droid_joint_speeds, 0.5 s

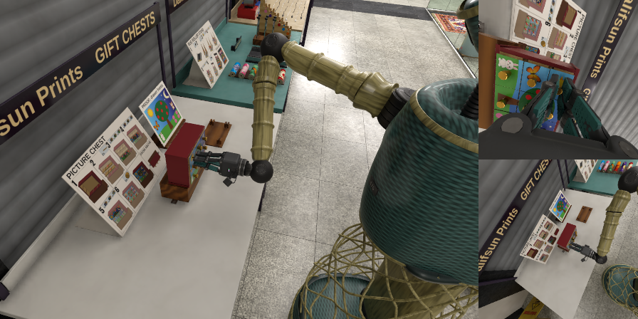R joints 101 43 41 128 -15 99 37, 730 -237 203, 97 -22 0, 0 0 100, 9. Torso joints 705. Base. Camera 621 647 987, -3 -75 -66, -100 0 5

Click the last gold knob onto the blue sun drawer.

[0.00, 0.00, 0.00, -0.02, 0.00, -0.03, 0.00, 1.00, 0.000, 0.000, 0.000, 0.000]
